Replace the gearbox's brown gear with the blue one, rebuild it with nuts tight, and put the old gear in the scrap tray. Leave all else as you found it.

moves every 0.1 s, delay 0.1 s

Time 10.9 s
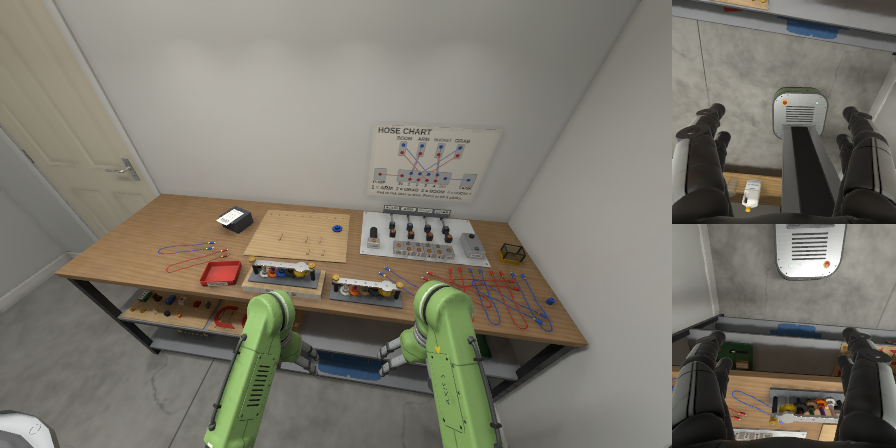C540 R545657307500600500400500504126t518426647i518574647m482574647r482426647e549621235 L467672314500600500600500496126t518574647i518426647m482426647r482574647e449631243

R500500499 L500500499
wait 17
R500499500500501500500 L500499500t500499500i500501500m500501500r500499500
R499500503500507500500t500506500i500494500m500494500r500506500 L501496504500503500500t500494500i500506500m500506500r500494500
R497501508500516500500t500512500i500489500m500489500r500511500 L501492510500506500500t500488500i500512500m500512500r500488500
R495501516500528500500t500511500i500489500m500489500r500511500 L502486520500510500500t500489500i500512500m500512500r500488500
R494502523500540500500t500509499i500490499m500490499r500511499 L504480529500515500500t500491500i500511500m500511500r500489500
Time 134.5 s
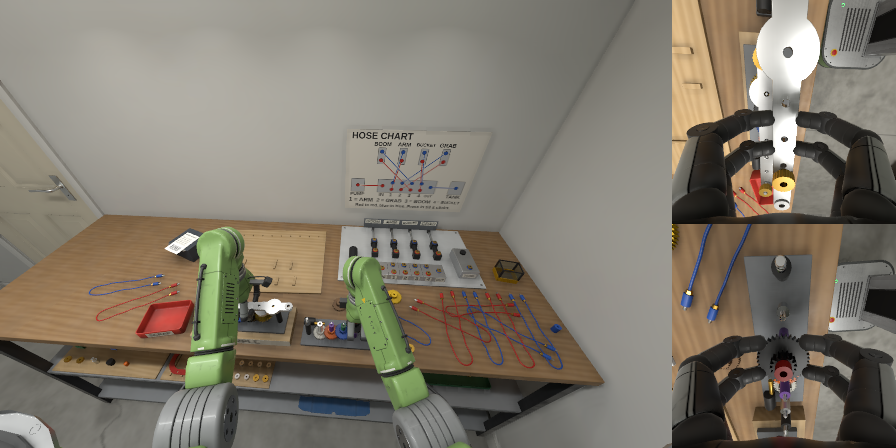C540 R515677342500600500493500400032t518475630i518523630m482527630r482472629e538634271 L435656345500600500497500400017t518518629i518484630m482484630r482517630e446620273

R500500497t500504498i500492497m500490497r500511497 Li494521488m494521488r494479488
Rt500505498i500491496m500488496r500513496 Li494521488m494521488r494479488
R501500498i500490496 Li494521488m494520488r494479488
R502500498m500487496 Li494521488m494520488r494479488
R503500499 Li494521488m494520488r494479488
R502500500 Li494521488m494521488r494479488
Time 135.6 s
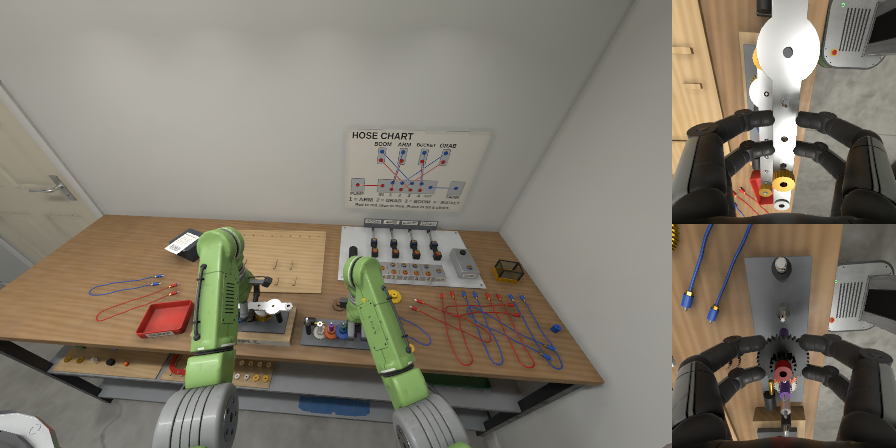C540 R515677342500600500493500400032t518475630i518523630m482527630r482472630e538634271 L435656345500600500497500400017t518518629i518484630m482484630r482517630e446620273

R500501498t500505498i500491497m500488496r500513496 Li494521488m494521488r494479488
R500502498i500491496 Li494521488m494520488r494479488
Li494521488m494520488r494479488
Rt500506498 Li494521488m494520488r494479488
Rr500514496 Li494521487m494520488r494479488
Li494521487m494520488r494479488
Li494521488m494520488r494479488
R500499498 Li494521488m494520488r494479488
R500495498 Li494521488m494520488r494479488
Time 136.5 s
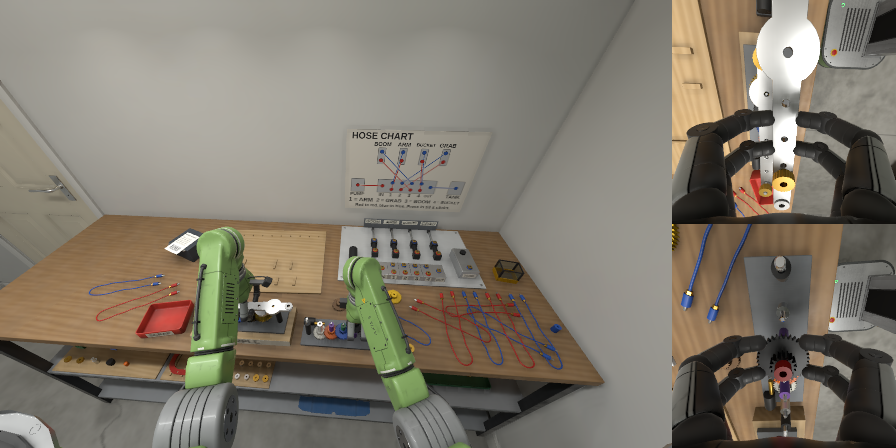C540 R515677342500600500493500400032t518475630i518523630m482527630r482472630e538634271 L435656345500600500497500400017t518518629i518484630m482484630r482517630e446620273

R501493499t500504498i500493497m500490497r500511497 Li494521487m494520488r494479488
Rt500503498i500494498m500492497r500509497 Li494521487m494520488r494479488
Li494521487m494520488r494479488
Rm500491497r500510497 Li494521488m494520488r494479488
Li494521488m494520488r494479488
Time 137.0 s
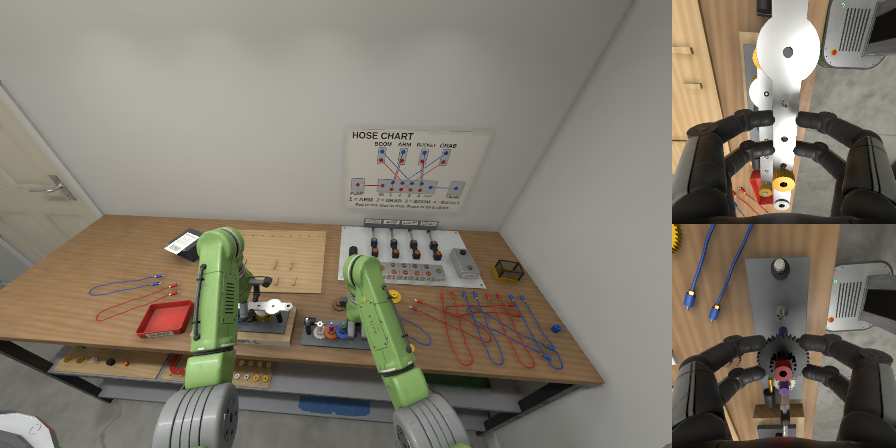C540 R515675342500600500493500400032t519475630i518523630m482527630r482472630e538633271 L435656345500600500497500400017t518518629i518484630m482484630r482517630e446620273

R500501499 Li494521487m494520488r494479488
R500504499 Li494521487m494520488r494479488
R500504499 Li494521487m494520488r494479488
R501504499 Li494521487m494520488r494479488
R501503499 Li494521487m494520488r494479488
Ri500493497m500490497r500511497 Li494521487m494520488r494479488
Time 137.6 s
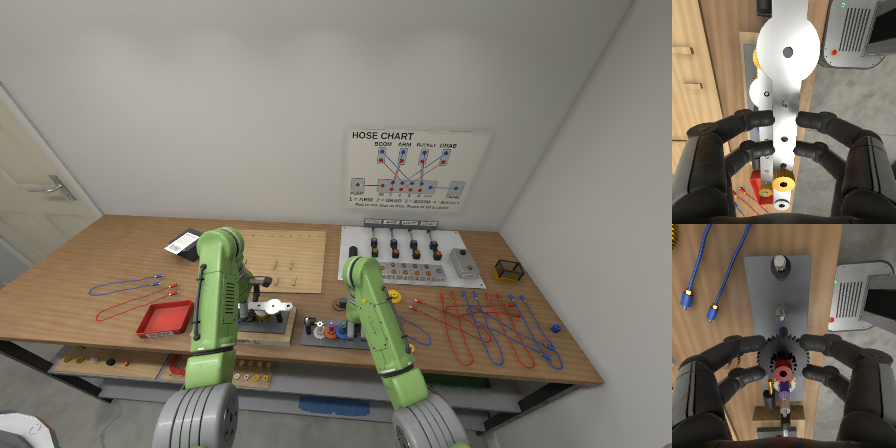C540 R515677342500600500493500400032t519475630i518523630m482527630r482472630e538634271 L435656345500600500497500400017t518518629i518484630m482484630r482517630e446620273

Rt500504498i500492496m500488496r500512496 Li494521487m494520488r494479488
Rt500505498i500490496m500487495r500513496 Li494521487m494520488r494479488
Li494521487m494520488r494479488
R501501499 Li494521487m494520488r494479488
R501500500 Li494521487m494520488r494479488
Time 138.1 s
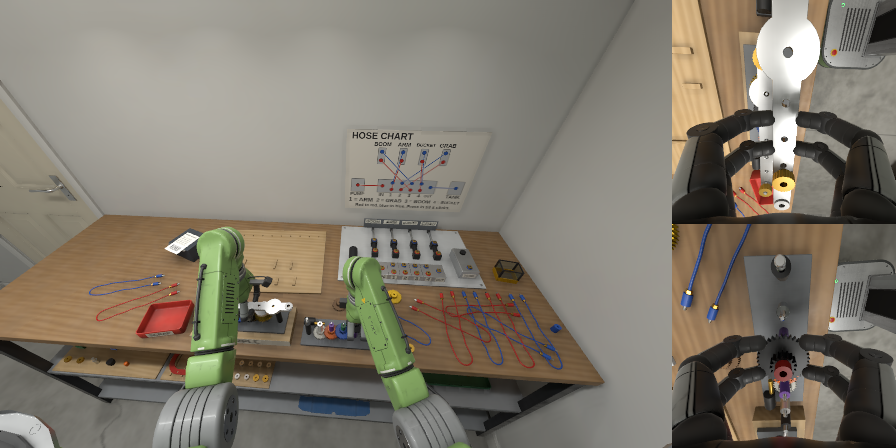C540 R515677342500600500493500400032t519475630i518523630m482527630r482472629e538634271 L435656345500600500497500400017t518518629i518484630m482484630r482517630e446621274

Li494521487m494520488r494479488
R500500499t500503499i500493497m500490497r500511497 Li494521487m494520488r494479488
R499500498 Li494521487m494520488r494479488
R500500497i501494498m501491498r501510498 Li494521487m494520488r494479488
R501500496i501493497m501490497r501511497 Li494521487m494520488r494479488
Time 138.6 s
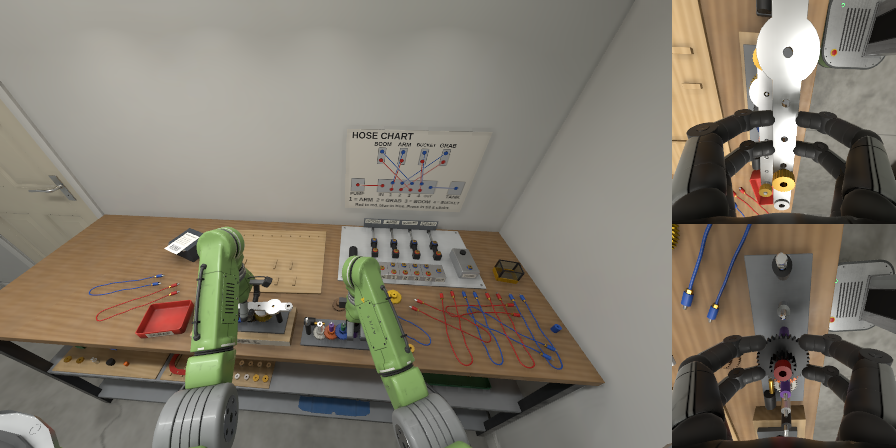C540 R514677342500600500493500400031t519475630i518523630m482527630r482472630e538634271 L435656345500600500497500400017t518518629i518484630m482484630r482517630e446620273

R502500497t500505498i501491496m501488496r501513496 Li494521487m494520488r494479488
R502500498m501487495r501514495 Li494521487m494520488r494479488
R503500499 Li494521487m494520488r494479488
R503500500i501491496m501488496 Li494521487m494520488r494479488
R502500501t500503499i501494498m501492498r501510497 Li494521488m494520489r494479488
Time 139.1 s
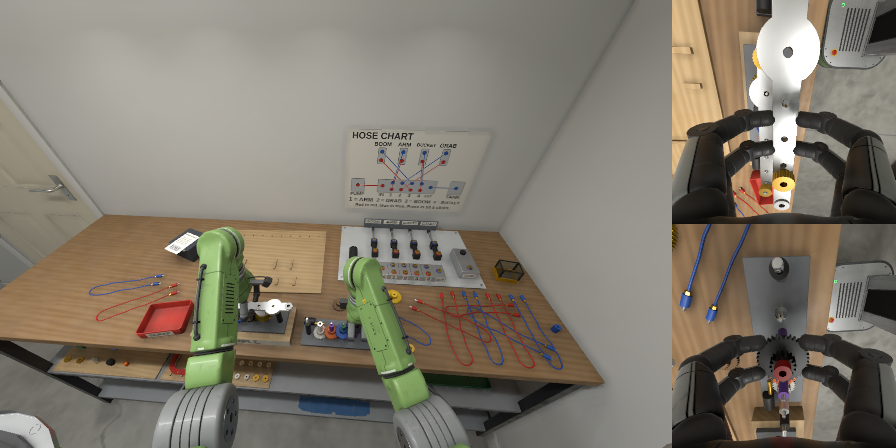C540 R515677341500600500493500400031t519475630i518523630m482527630r482472630e539634271 L435656345500600500497500400017t518518629i518484630m482484630r482517630e446620273

R500500502i501494498m501492498 Li494521488m494520489r494479488
R499499501i501494498 Li494521487m494520488r494479488
Ri501492497m501489496r501510497 Li494521487m494521488r494479488
R499499498t500504498i501491496m501488495r501512496 Li494521487m494521488r494479488
R499500498i501490495m501487495r501513496 Li494521487m494521488r494479488
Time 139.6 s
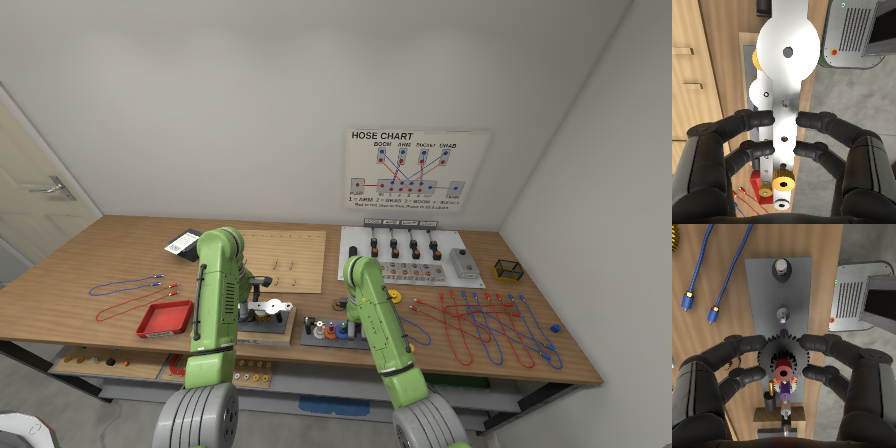C540 R515677342500600500493500400031t519476630i518523630m482527630r482472630e538634271 L435656345500600500497500400017t518518629i518484630m482484630r482517630e445620274

R499502499t500503499i501492497m501489497r501511497 Li494521487m494521488r494479488
Ri501493497m501490497r501510497 Li494521487m494521488r494479488
Rt499504498i501491496m501489496r501512496 Li494521487m494521488r494479488
Ri501490496m501487496r501513496 Li494521487m494521488r494479488
Rt500505498i501490496m501487496r501513496 Li494521487m494521488r494479488
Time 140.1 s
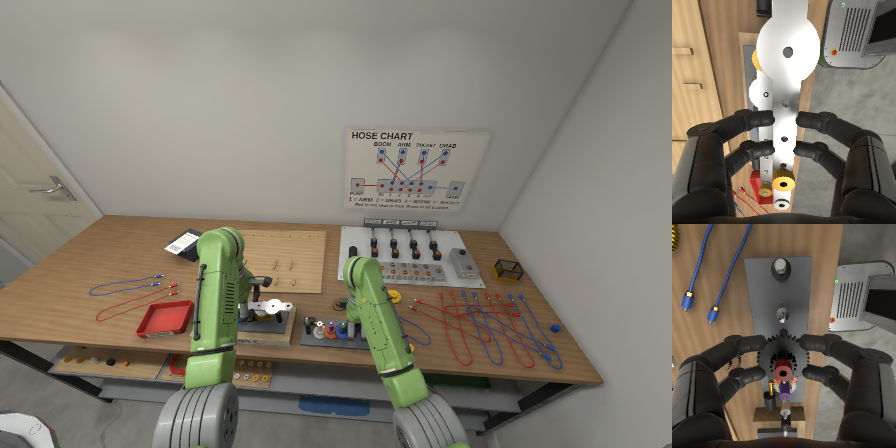C540 R515677342500600500493500400031t518476630i518523630m482527630r482472630e538634271 L435656345500600500497500400017t518518629i518484630m482484630r482517630e445621274

R499501499500500500500i501490496m501487496r501513496 Li494521487m494521488r494479488
R499498498i501490496m501487496r501513496 Li494521487m494521488r494479488
R499494498i501490495m501488496r501513496 Li494521487m494521488r494479488
R499493499i501491496m501488496r501513496 Li494521487m494521488r494479488
Rt500502499i501494497m501492498r501509498 Li494521487m494521488r494479488
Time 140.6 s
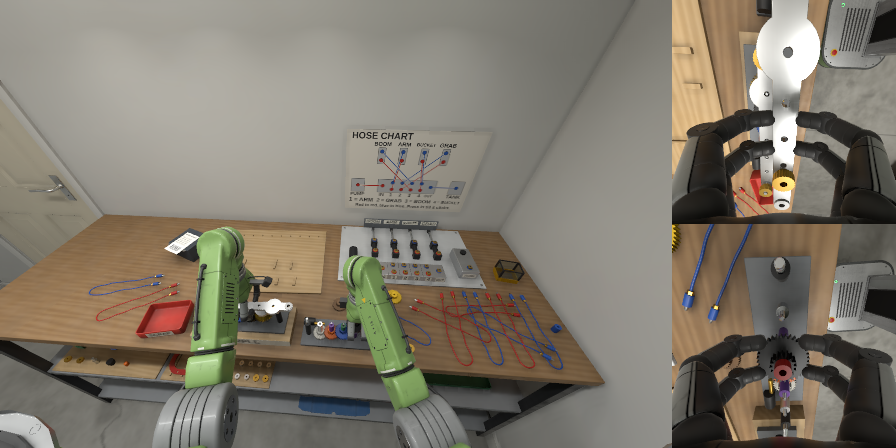C540 R515676342500600500493500400031t519476630i518522630m482527630r482472630e538633271 L435657345500600500497500400017t518518629i518484630m482484630r482517630e446620273

Ri501494497m501492498r501509498 Li494521487m494521488r494479488
Ri501494497m501491497r501510497 Li494521487m494521488r494479488
Ri501494497m501491497r501510497 Li494521487m494521488r494479488
R501501499i501494497m501491497r501510497 Li494521487m494521488r494479488
R501503499i501494497m501491497r501510497 Li494521488m494521488r494479488
R501504499i501494497m501491497r501510497 Li494521488m494521488r494479488
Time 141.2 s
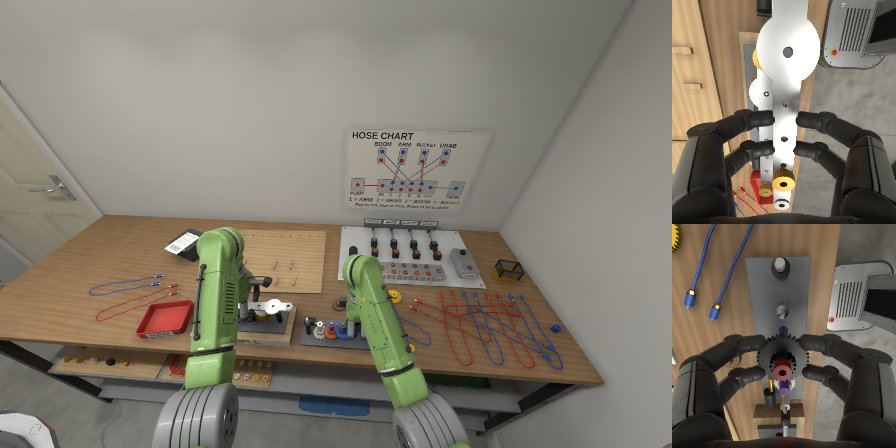C540 R515675342500600500493500400031t519476630i518522630m482527630r482471630e538633271 L435656345500600500497500400017t518518629i518484630m482484630r482517630e446620273

R500504499i501494497m501491497r501510497 Li494521487m494521488r494479488
R501503499i501494497m501491497r501510497 Li494521487m494521488r494479488
Rt499503499i501493497m501490497r501511496 Li494521487m494521488r494479488
Rt499504498i501492496m501489496r501513495 Li494521487m494521488r494479488
Rt500505498i501491496m501488496r501514495 Li494521487m494521488r494479488
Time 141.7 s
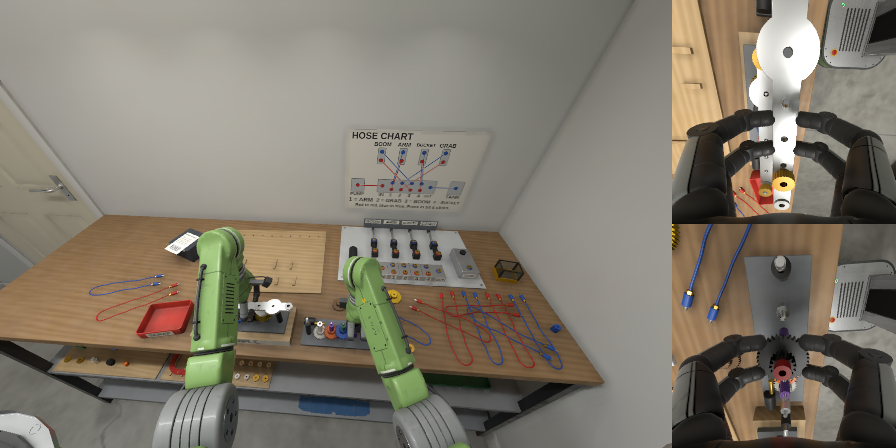C540 R515677342500600500493500400031t519475630i518522630m482527630r482471630e538634271 L435656345500600500497500400017t518518629i518484630m482484630r482517630e446621273

Ri501490496m501487496r501513496 Li494521487m494521488r494479488
R501501498i501490496m501488496r501513496 Li494521488m494521488r494479488
R501500499i501490496m501488496r501513496 Li494521488m494521488r494479488
R500500499i501490496m501487496r501513496 Li494521487m494521488r494479488
R499500499i501491496m501488496r501513496 Li494521487m494521488r494479488
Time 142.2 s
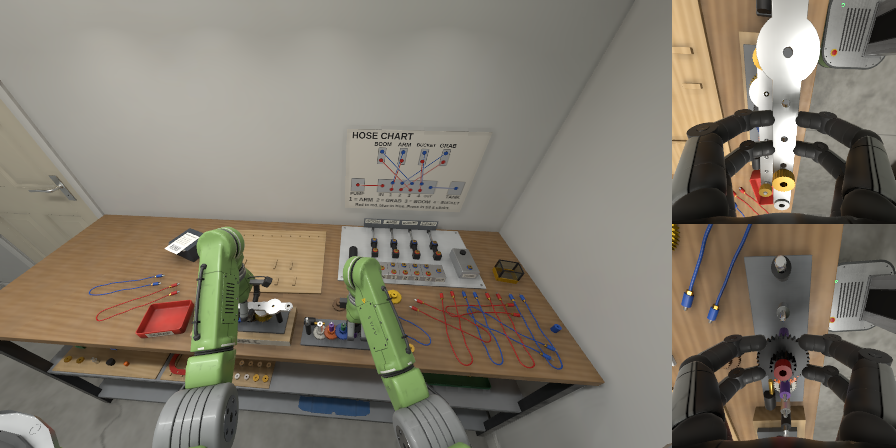C540 R515677342500600500493500400031t519476630i518522630m482527630r482472630e538634271 L435656345500600500497500400017t518518629i518484630m482484630r482517630e446620273

R499500498t499502498i501494497m501491497r501510497 Li494521487m494521488r494479488
R500500497i501494497m501491497r501510497 Li494521487m494521488r494479488
R501500496t500503499i501492497m501490497r501511497 Li494521487m494521488r494479488
R502500497t500503499i501494497m501491497r501509497 Li494521487m494521488r494479488
R503500498i501494497m501491497r501510497 Li494521487m494521488r494479488
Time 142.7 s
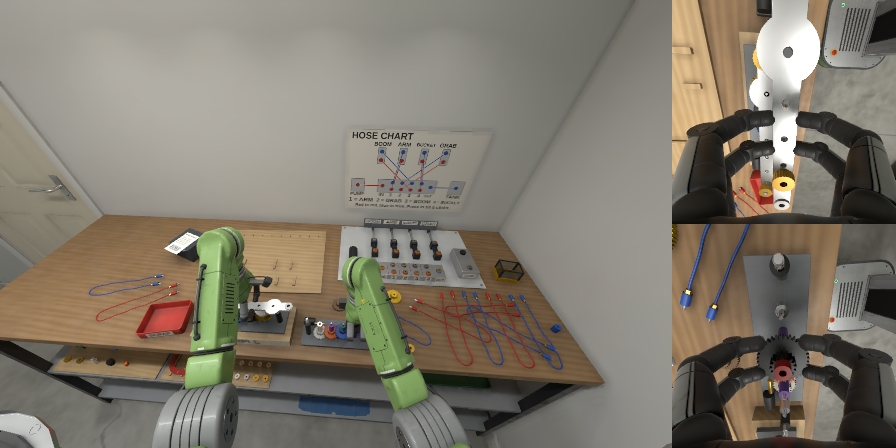C540 R515677341500600500493500400032t518475630i518522630m482527630r482472630e538634270 L435657345500600500497500400017t518518629i518484630m482484630r482517630e446620273

R503500499t500504499i501493497m501490497r501512497 Li494521487m494521488r494479488
R503500501t500505498i501491496m501488496r501513496 Li494521487m494521488r494479488
R502500502t500506498i501491496m501487496r501514496 Li494521487m494521488r494479488
R500500502t500505498i501491496m501488496r501513496 Li494521487m494521488r494479488
R499499501t500503498i501494497m501492497r501510497 Li494521487m494521488r494479488
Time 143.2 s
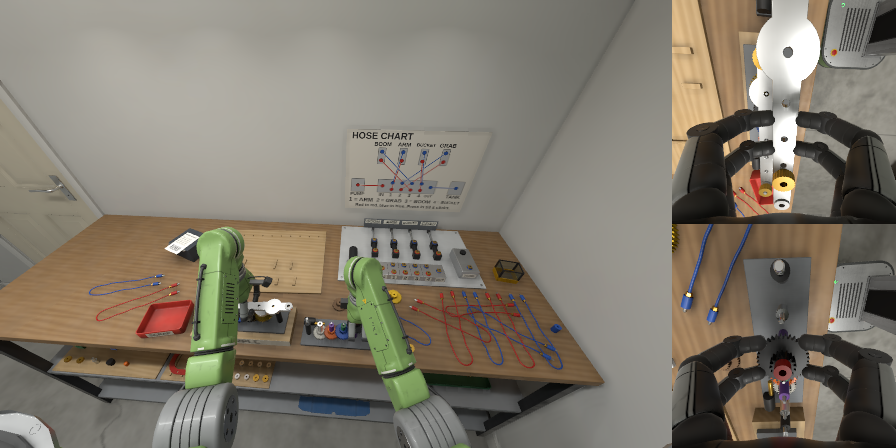C540 R516677342500600500493500400031t518475630i518522630m482527630r482472630e539634271 L435656345500600500497500400017t518518629i518484630m482484630r482517630e446620273

R498499499i501493497m501490497r501510497 Li494521487m494521488r494479488
R498499498t500504498i501491496m501489496r501512496 Li494521487m494521488r494479488
R499500498t500505498i501490495m501487495r501513495 Li494521487m494521488r494479488
R499502498i501490495m501487495r501513495 Li494521487m494521488r494479488
Ri501490496m501487496r501513496 Li494521487m494521488r494479488
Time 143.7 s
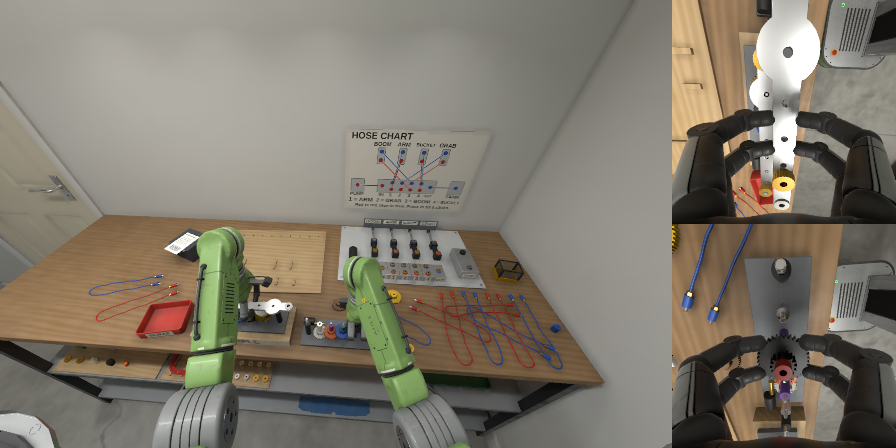C540 R515677342500600500493500400032t518475630i518523630m482527630r482472630e538634271 L435656345500600500497500400017t518518629i518484630m482484630r482517630e445620273

Ri501490495m501488496r501513496 Li494521487m494521488r494479488
Ri501490495m501488496r501513496 Li494521487m494521488r494479488
Ri501490495m501488496r501513496 Li494521487m494521488r494479488
Ri501490496m501488497r501513496 Li494521487m494521488r494479488
R499498498i501490496m501488497r501513496 Li494521487m494521488r494479488
R499494498i501490496m501488497r501513496 Li494521488m494521488r494479488
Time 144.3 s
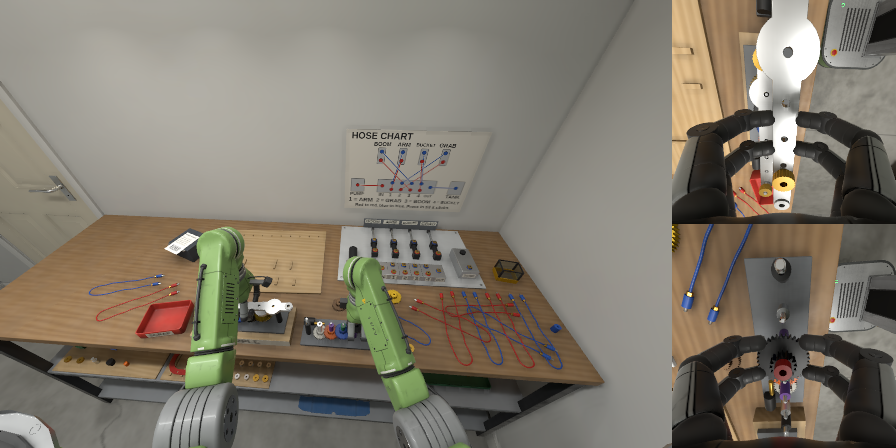C540 R515677342500600500493500400032t518475630i518523630m482527630r482472630e538634271 L435656345500600500497500400017t518518629i518484630m482484630r482517630e445620273

R499493499i501490496m502488496r501512496 Li494521488m494521488r494479488
Rt500502499i502494497m502491497r502509497 Li494521487m494521488r494479488
Ri502494497m502491497r502509497 Li494521487m494521488r494479488
Ri502494497m502491497r502509497 Li494521487m494521488r494479488
Ri502494497m502491497r502510497 Li494521487m494521488r494479488
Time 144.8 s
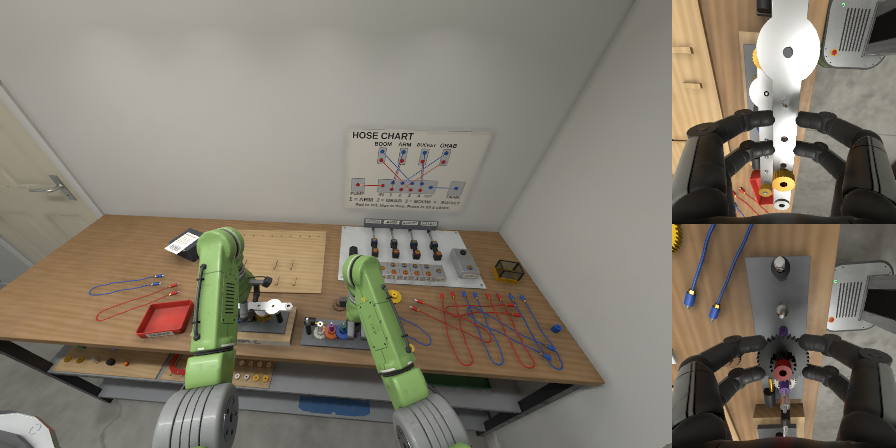C540 R515675342500600500493500400031t518475630i518522630m482527630r482472630e538633271 L435656345500600500497500400017t518518629i518484630m482484630r482517630e446620273

R501501499i502494497m502491497r502510497 Li494521488m494521488r494479488
R501503499i502494497m502491497r502510497 Li494521488m494521488r494479488
R501504499i502494497m502491497r502510497 Li494521487m494521488r494479488
R501504499i502494497m502491497r502510497 Li494521487m494521488r494479488
R501503499i502494497m502491497r502510497 Li494521487m494521488r494479488
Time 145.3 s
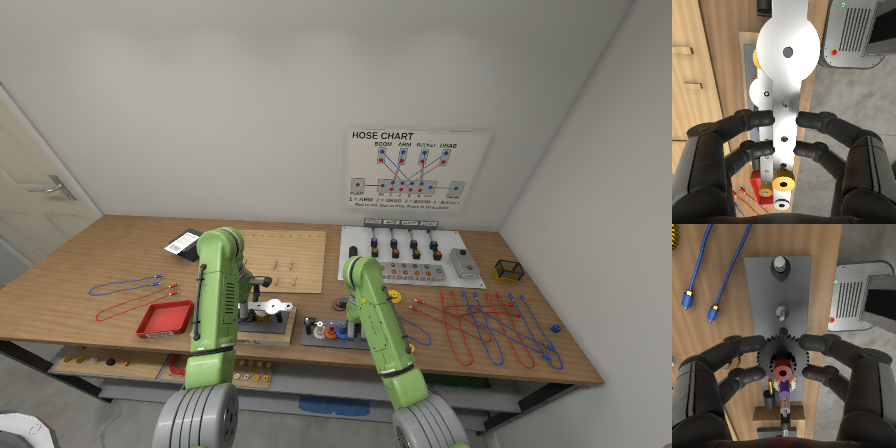C540 R515677342500600500493500400031t518475630i518522630m482527630r482472630e538634271 L435656345500600500497500400017t518518629i518484630m482484630r482517630e446620273

Rt500503499i502493497m502490497r502511497 Li494521487m494521488r494479488
Rt500504498i502492496m502489496r502512496 Li494521488m494521488r494479488
Rt500505498i502490496m502488496r502513496 Li494521488m494521488r494479488
Ri502490495m502488496r502514496 Li494521487m494521488r494479488
R501501499i502490495m502488496r502513496 Li494521487m494521488r494479488
R501500500i502490495m502488496r502513496 Li494521487m494521488r494479488
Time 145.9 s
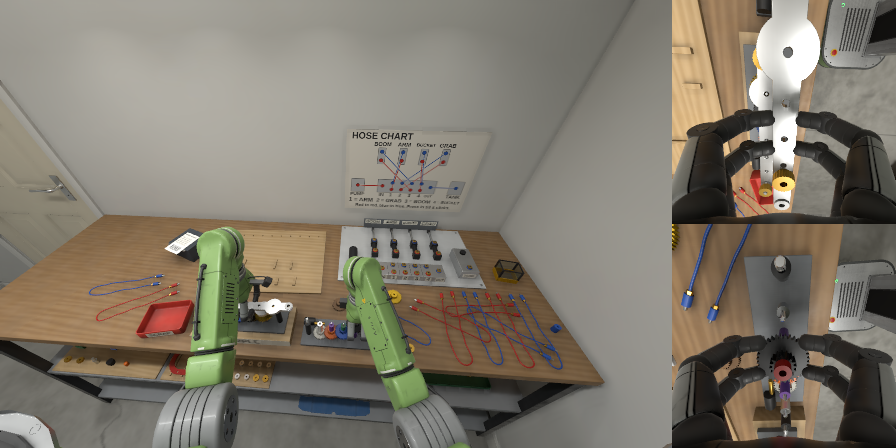C540 R515677342500600500493500400031t519475630i518522630m482527630r482472630e538634271 L435656345500600500497500400017t518518629i518484630m482484630r482517630e446621273

R500499500i502490495m502488496r502513496 Li494521488m494521488r494479488
R499500499t500503499i502493497m502490497r502511497 Li494521488m494521488r494479488
R499500497i502494497m502492498r502509498 Li494521487m494521488r494479488
R500500496i502494497m502491498r502510498 Li494521487m494521488r494479488
R501500496i502493497m502491497r502511497 Li494521487m494521488r494479488
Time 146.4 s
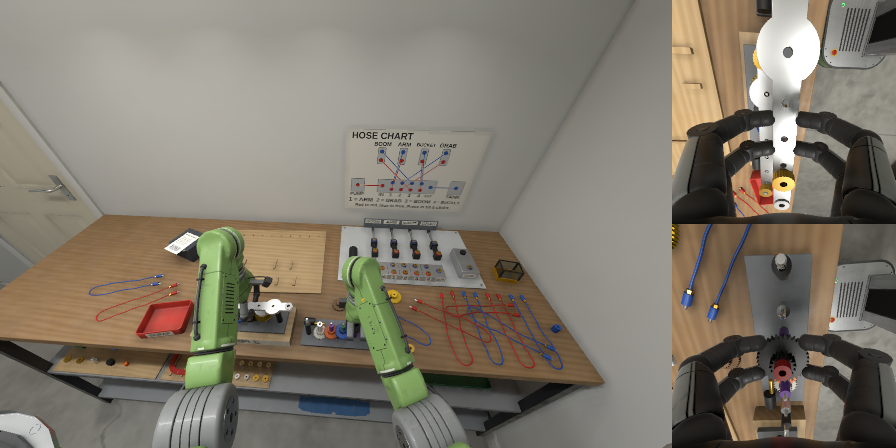C540 R515677342500600500493500400031t519475630i518522630m482527630r482471630e538634271 L435657345500600500497500400017t518518629i518484630m482484630r482517630e446620273

R502500496i502493497m502491497r502511497 Li494521488m494521488r494479488
R503500498t500504498i502492496m502489496r502513496 Li494521488m494521488r494479488
R504500500t500505498i502491496m502488496r502514495 Li494521487m494521488r494479488
R503500501i502491496m502488496r502513495 Li494521487m494521488r494479488
R502500502t500503499i502494497m502492498r502510497 Li494521487m494521488r494479488
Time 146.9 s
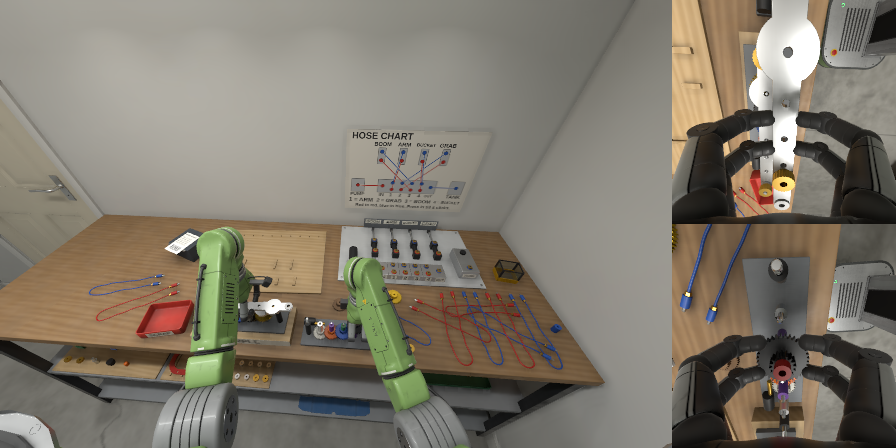C540 R516677341500600500493500400031t519475630i518522630m482527630r482471630e539634270 L435656345500600500497500400017t518518629i518484630m482484630r482517630e446620273

R500499502i502494497m502492498r502510497 Li494521488m494521488r494479488
R498499501i502494497m502492498r502510497 Li494521488m494521488r494479488
R498499500i502493497m502490497r502511497 Li494521487m494521488r494479488
R499499498t500504498i502491496m502488496r502512496 Li494521487m494521488r494479488
R499500498i502490495m502487495r502513495 Li494521487m494521488r494479488
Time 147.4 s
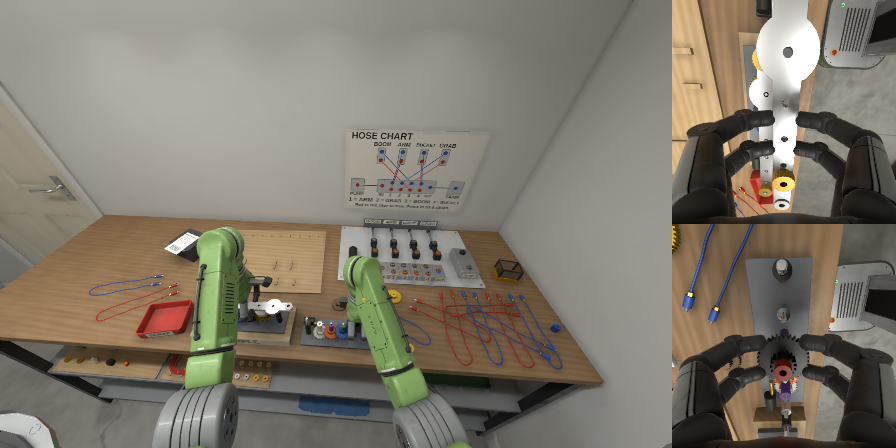C540 R515677342500600500493500400031t519476630i518523630m482527630r482472630e538634272 L435656345500600500497500400017t518518629i518484630m482484630r482517630e445620274

R500502498t500503498i502492496m502490496r502511496 Li494521488m494521488r494479488
Ri502492497m502490497r502511497 Li494521488m494521488r494479488
Rt499504498i502491496m502489496r502512496 Li494521487m494521488r494479488
Rt499505498i502490496m502488496r502513496 Li494521487m494521488r494479488
Ri502490496m502488496r502514496 Li494521487m494521487r494479488
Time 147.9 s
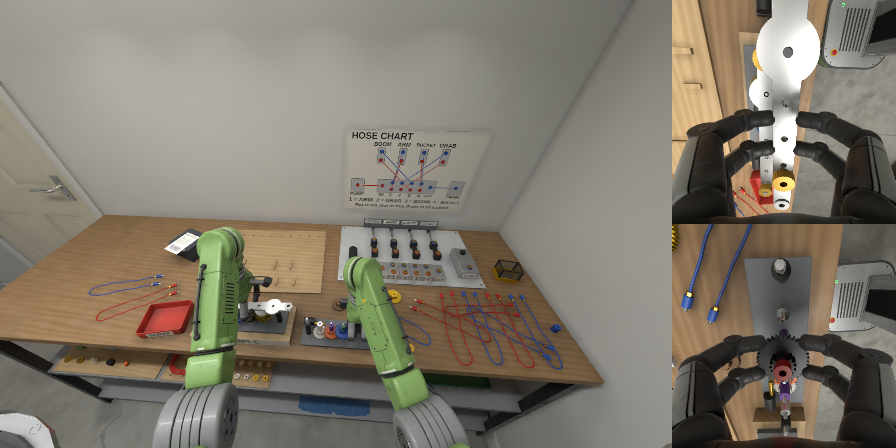C540 R515677342500600500493500400031t518475630i518522629m482527630r482472630e538634271 L435656345500600500497500400017t518518629i518484630m482484630r482517630e445620273

Ri502490496m502488496r502513496 Li494521487m494521487r494479488
Ri502491496m502488496r502513496 Li494521487m494521488r494479488
R501500499i502490496m502488496r502513496 Li494521487m494521488r494479488
R501501499i502490496m502488496r502513496 Li494521487m494521488r494479488
Rt500504499i502493497m502491497r502511497 Li494521487m494521487r494479488
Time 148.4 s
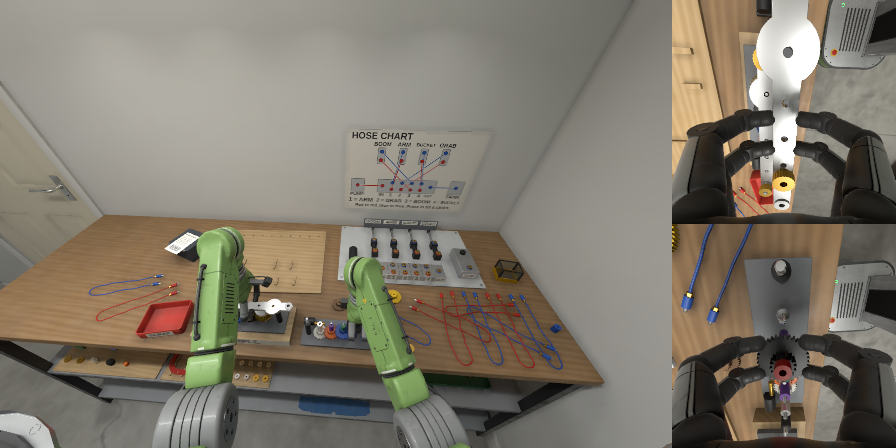C540 R516677342500600500493500400031t518475630i518522630m482527630r482472630e538634271 L435656345500600500497500400017t518518629i518484630m482484630r482517630e446620273

R500502499i502493497m502491498r502510498 Li494521487m494521487r494479488
R500503499t500505498i502492496m502489497r502512497 Li494521487m494521487r494479488
R501501499t500503498i502494497m502491497r502509497 Li494521487m494521488r494479488
Ri502494497m502491497r502510497 Li494521487m494521488r494479488
Ri502494497m502491497r502509497 Li494521487m494521487r494479488
Ri502494497m502491497r502509497 Li494521487m494521487r494479488
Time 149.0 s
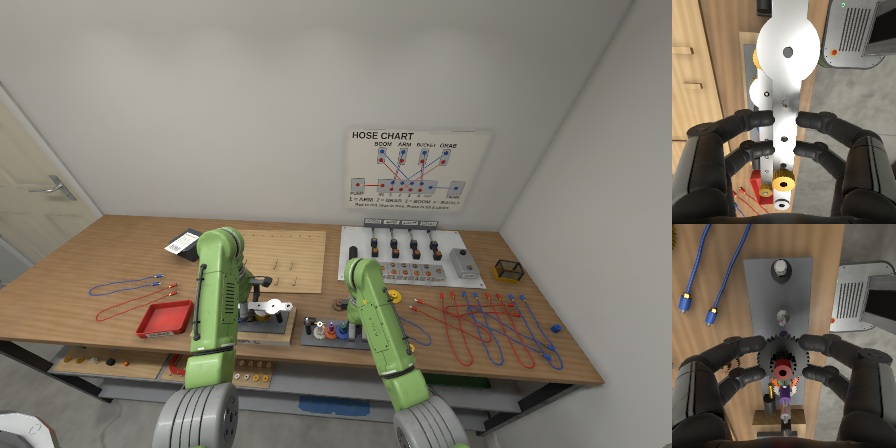C540 R516678342500600500493500400032t518475630i518522630m482527630r482472630e539634270 L435656345500600500497500400017t518518629i518484630m482484630r482517630e446620273

Ri502494497m502491497r502509497 Li494521487m494521487r494479488
R501502499i502494497m502491497r502510497 Li494521487m494521488r494479488
R501507499i502494497m502491497r502510497 Li494521487m494521488r494479488
R501508499i502494497m502491497r502510497 Li494521487m494521487r494479488
R501507499i502494497m502491497r502510497 Li494521487m494521487r494479488
R502507499i502494497m502491497r502510497 Li494521487m494521487r494479488
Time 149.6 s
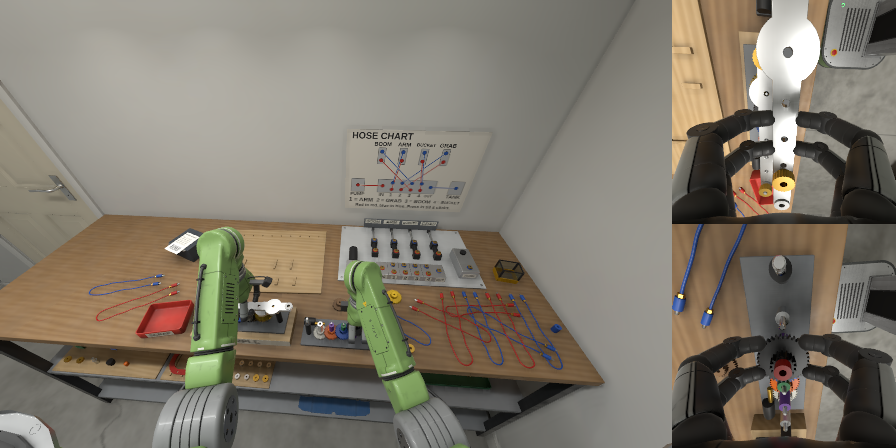C540 R516681342500600500493500400032t518475630i518522630m482527630r482472630e539636270 L435656345500600500497500400017t518518629i518484630m482484630r482517630e446620273

R502509499i502493497m502490497r502511497 Li494521487m494521487r494479488
R502509499t500505498i502492496m502489496r502512496 Li494521487m494521487r494479488
R502509499t500506498i502491496m502487496r502513495 Li494521487m494521487r494479488
R502506499i502491496m502487496r502514495 Li494521487m494521487r494479488
Ri502490496m502487496r502513495 Li494521487m494521487r493479488
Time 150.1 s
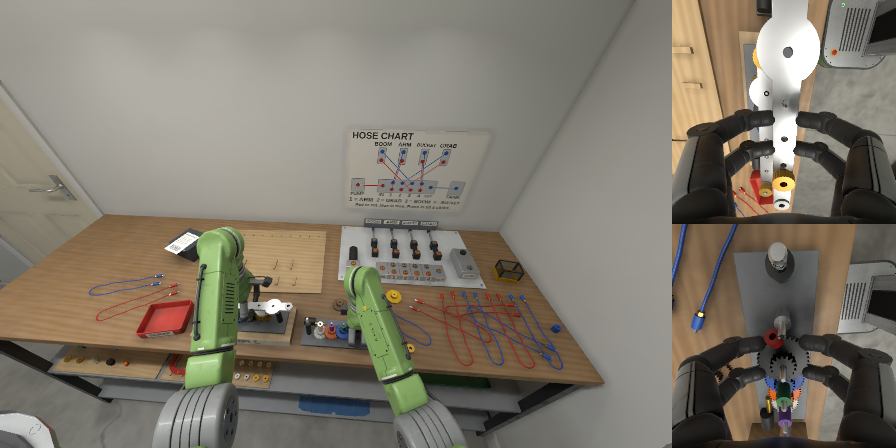C540 R516686342500600500493500400032t518475630i518522630m482527630r482472630e539638270 L435657345500600500497500400017t518518629i518484630m482484630r482517630e446620273

R502500499i502490496m502487496r502513496 Li494521487m494521487r493479488
Ri502490495m502487495r502513495 Li494521487m494521487r493479488
Ri502490495m502487495r502513495 Li494521487m494521487r493479488
Rt500505498i502491496m502489496r502512496 Li494521487m494521487r493479488
Rt500502499i501496498m501495498r501506498 Li494521487m494521487r493479488
Rt500499500i500500501m500500501r500500501 Li493521487m494521487r493479488
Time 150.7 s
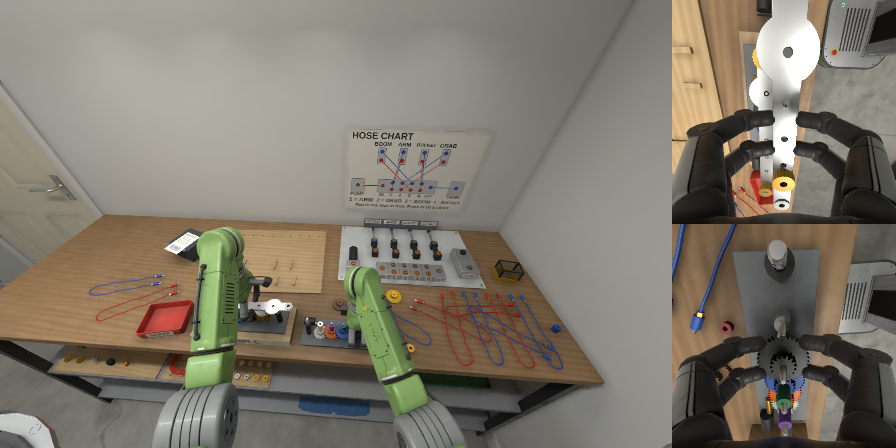C540 R516686342500600500493500400032t518475630i518522630m482527630r482472630e539638269 L435657345500600500497500400017t518518629i518484630m482484630r482517630e446620273

R501499499i500501500m500501500r500499500 Li493521487m494521487r493479488
Rt500498500i500502500m500501500r500498500 Li493521487m494521487r493479488
Rt500497500i500503499m500502499r500498499 Li493521487m494521487r493479488
Rt500495500i500505500m500503500r500497502 Li493521487m494521487r493479488
Ri500508500m500504501r500496503 Li493521487m494521487r493479488
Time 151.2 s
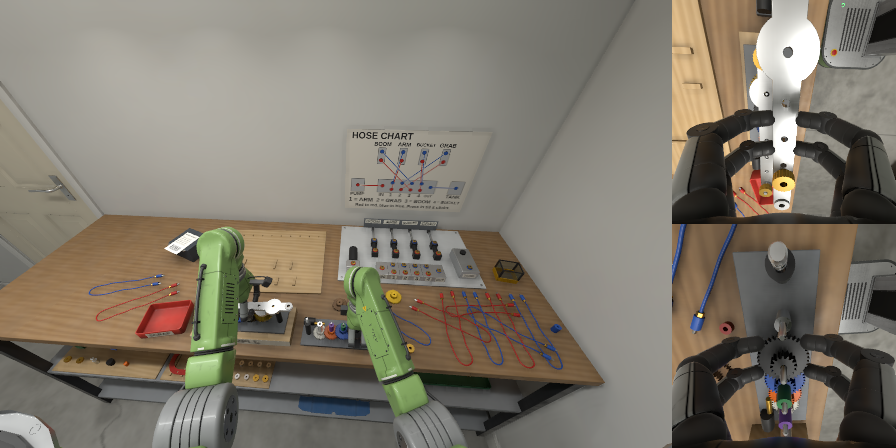C540 R516686342500600500493500400035t518473630i518524630m482530631r482469630e539638269 L435656345500600500497500400017t518518629i518484630m482484630r482517630e446620273

Rt500497500i500506501m500503501r500498502 Li493521487m494521487r493479488
Rm500501500r500501499 Li493521487m494521487r493479488
Rm500499499r500502498 Li493521487m494521487r493479488
Ri500501500 Li493521487m494521487r493479488
R499499499 Li493521487m494521487r493479488
R499494499 Li493521487m494521487r493479488
